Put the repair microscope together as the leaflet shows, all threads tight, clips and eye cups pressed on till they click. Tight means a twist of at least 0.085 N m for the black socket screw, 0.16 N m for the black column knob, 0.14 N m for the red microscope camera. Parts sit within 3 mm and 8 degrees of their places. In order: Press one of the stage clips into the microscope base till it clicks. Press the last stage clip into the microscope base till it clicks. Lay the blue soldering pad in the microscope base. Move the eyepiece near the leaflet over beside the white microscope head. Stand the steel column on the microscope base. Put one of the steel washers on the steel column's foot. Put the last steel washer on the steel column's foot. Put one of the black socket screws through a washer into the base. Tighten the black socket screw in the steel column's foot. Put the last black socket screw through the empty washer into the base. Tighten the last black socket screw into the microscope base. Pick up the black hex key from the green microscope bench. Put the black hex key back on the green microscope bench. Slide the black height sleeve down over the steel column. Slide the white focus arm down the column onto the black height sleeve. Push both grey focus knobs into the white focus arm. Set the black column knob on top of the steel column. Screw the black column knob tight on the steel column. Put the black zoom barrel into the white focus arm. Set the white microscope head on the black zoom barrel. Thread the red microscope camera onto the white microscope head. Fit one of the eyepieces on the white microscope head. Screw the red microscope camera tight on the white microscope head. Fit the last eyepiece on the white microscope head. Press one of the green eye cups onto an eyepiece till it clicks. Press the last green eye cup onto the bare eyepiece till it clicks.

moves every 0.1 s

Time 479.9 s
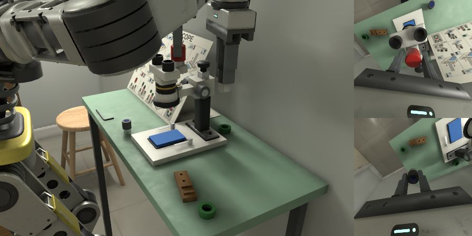C526 R522553394500600500476500597027e483517337 L499556453501600500494500600048e449491505

L500500500500446500500
L500500500500446500500
L500500500499446500500
L500499500499447500500
L500499500499447500500
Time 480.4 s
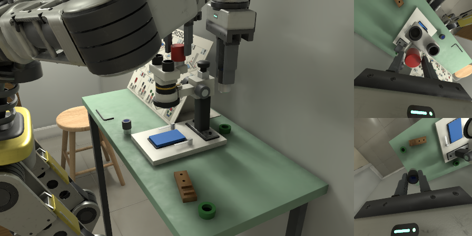C526 R522553394500600500477500597027e483518337 L499556453501600500412501548048e446486500

L500500500500446500500
L500500500500453501500
L500500500499466500500
L500500500500480500500
L500500500500492500500
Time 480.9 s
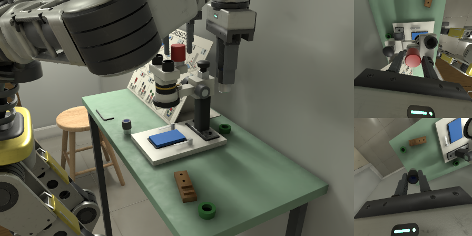C526 R522553394500600500476500597027e483518337 L499556453501600500403501476048e444482496

hold
hold
hold
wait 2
L500501500
hold
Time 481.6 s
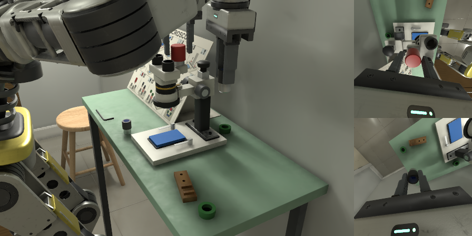C526 R522553394500600500477500597027e483518337 L499556453501600500403501475048e444482496

hold
hold
L500500500500500500460
L500500500500500500460
L500500500500500500490
L500500500500500500490
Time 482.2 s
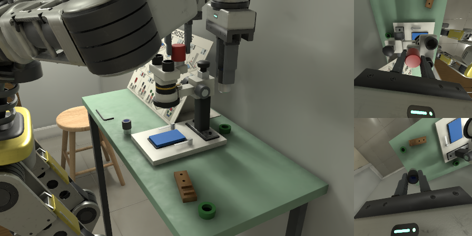C526 R522553394500600500477500597027e483518337 L499556453501600500403501475037e444482496

L500500500500505500490
L500500500500514500500
L500500500500527500500
L500500500501541500500
L500500500501549500500
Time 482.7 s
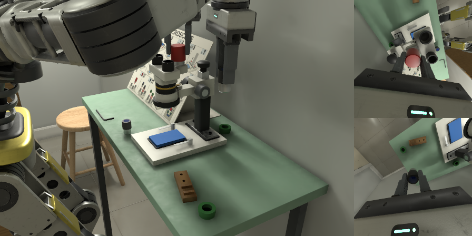C526 R522553394500600500477500597027e483518337 L499556453501600500401501514037e445484498

L500500500500552500500e505509509
L500500501500553500500
L500500500501553500500
L500500500501553500500
L500500500500553500500
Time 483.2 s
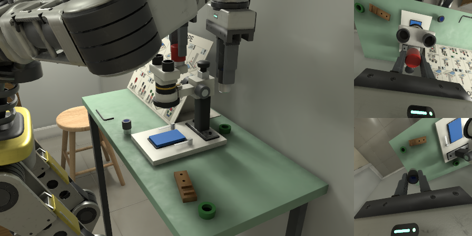C526 R522553394500600500477500597027e483518337 L500556453501600500467500594037e448490503

L500500500500552500500
L500500500500552500500
L500500500500553500500
L500500500500553499500
L500500500500553500500e502507504
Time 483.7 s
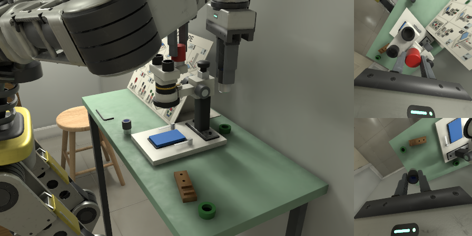C526 R522553394500600500477500597027e483518337 L499556453501600500560499580037e451496507

L500500500500553500500
L500500500500553500500
L500500500500553500500
L500500500500552500500
L500500500500552500500
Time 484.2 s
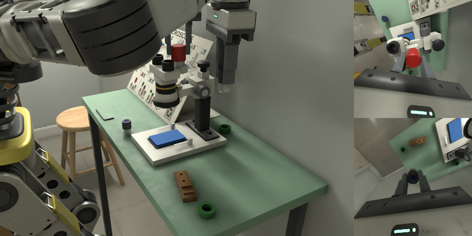C526 R522553394500600500477500597027e483518337 L500556453501600500600499493037e452501508

L500500500500553500500
L500500500500553500500
L499499500500553500500
L499499500500553500500e501504501
L500499500501553501500e501503500
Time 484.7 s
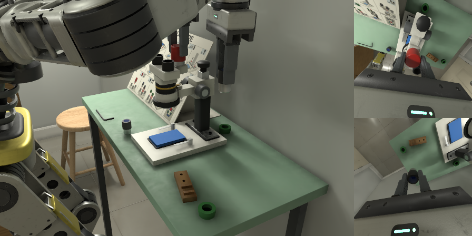C526 R522553394500600500477500597027e483518337 L499556453501600500548499413037e454505510

L500499500501553501500e502505499
L499499500500553500500
L499499500500553500500
L500499500501546500500
L500499500501533501500
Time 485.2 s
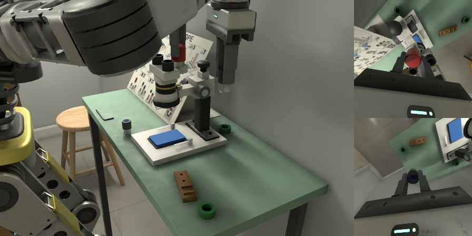C526 R522553394500600500477500597027e483518337 L500556453502600500460501408037e454508510

L500499500500520501500
hold
L499499500500502500500
hold
hold
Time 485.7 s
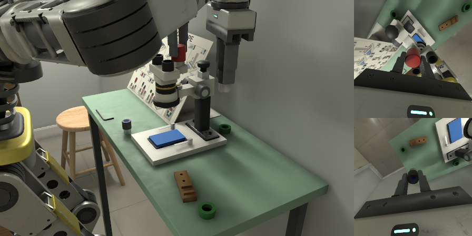C526 R522553394500600500477500597027e483518337 L499556453501600500449501414037e455509510

hold
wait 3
L500498500500500500514
L500499500500500500511
hold
hold
